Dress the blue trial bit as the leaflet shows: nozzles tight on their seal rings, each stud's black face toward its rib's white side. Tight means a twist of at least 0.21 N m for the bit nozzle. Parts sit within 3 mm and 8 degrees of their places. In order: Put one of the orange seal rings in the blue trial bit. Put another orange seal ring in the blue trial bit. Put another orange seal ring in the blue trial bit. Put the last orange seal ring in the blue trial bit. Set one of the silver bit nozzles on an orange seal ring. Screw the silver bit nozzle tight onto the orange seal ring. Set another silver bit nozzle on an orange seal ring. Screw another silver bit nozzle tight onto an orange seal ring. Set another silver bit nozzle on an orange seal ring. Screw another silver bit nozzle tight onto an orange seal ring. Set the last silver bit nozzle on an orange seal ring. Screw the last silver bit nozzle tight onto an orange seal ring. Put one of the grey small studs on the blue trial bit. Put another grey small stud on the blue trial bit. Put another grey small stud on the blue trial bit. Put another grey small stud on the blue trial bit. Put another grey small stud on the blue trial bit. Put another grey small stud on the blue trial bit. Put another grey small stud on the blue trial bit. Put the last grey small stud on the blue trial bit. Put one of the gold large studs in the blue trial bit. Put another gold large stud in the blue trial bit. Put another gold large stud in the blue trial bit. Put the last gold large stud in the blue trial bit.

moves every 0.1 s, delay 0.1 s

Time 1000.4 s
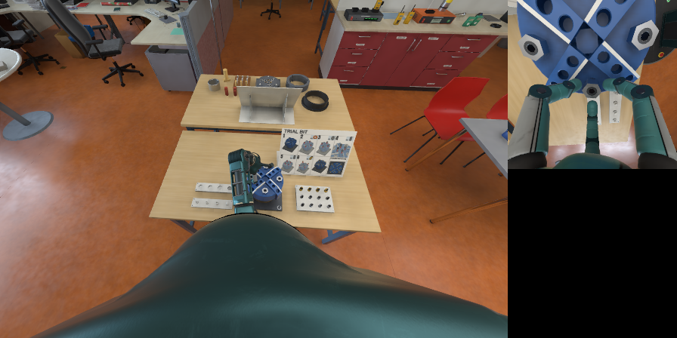C558 R500689361500600500442500419039t500472652i524514652m476514652e498640281

R500500500500481501500
R501500500500481500500
R500501500501482500500
R499503500501483500500
R500504499500487500500
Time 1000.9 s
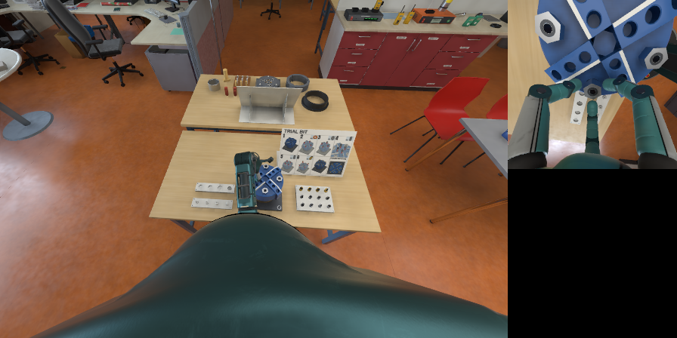C558 R500689361500600500472500404039t500472652i524514652m476514652e499641278

R501504499500491500500
R501503500500495501500
R500502500500497500500
R500501500500498500500
hold
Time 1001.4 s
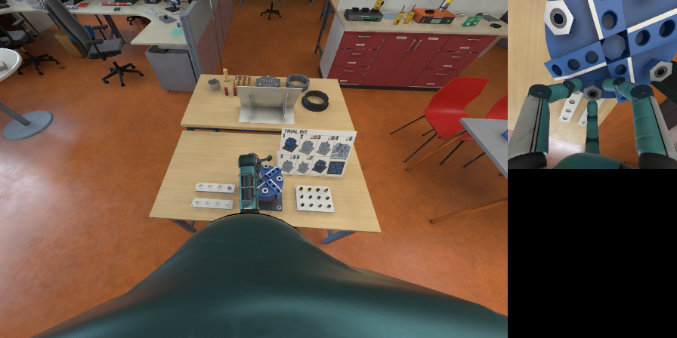C558 R500690361500600500484500401038t500472652i523514652m476514652e500642278

Ri501501501
hold
Rt500503500i499499501m502499500
Rt500505500i496498500m504498500
Ri496498500m504498500
Rt500505500i495497500m504498500
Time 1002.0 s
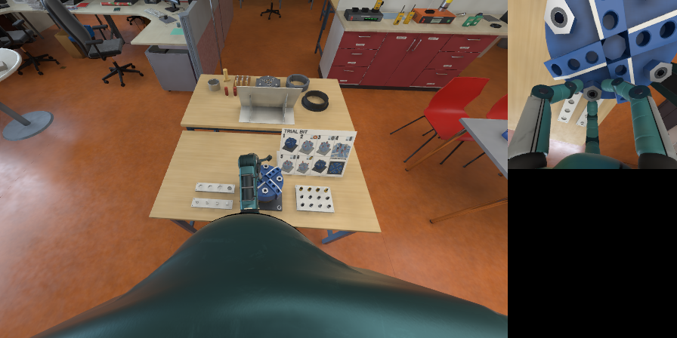C558 R500691360500600500485500401031t500476652i520512652m479512652e500642278

Rt500505500m504498500
Rt500501500i499499500m501499500
Rt500506497i492495496m508495496
Rt500512494i484491491m515491492
R499500500500501500500t500515492i480489488m519489489
R499500500500504500500t500514493i481489489
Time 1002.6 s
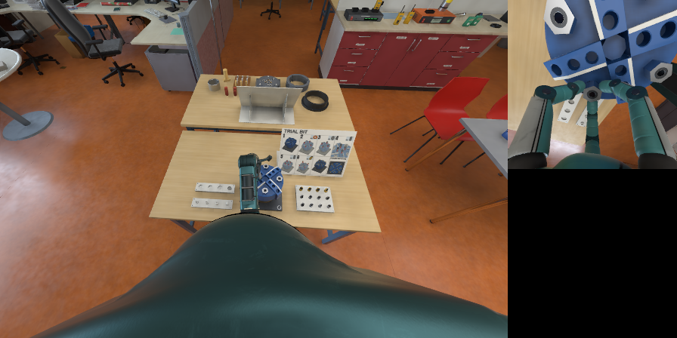C558 R500691360500600500484500401025t500479652i518510652m482510652e500642277

R500499500500508500500
R500499500500514500500i482490490m517490491
R500499500500518500500
R499499500500520500500t500511495i485491492m514492492
R499499500500520500500
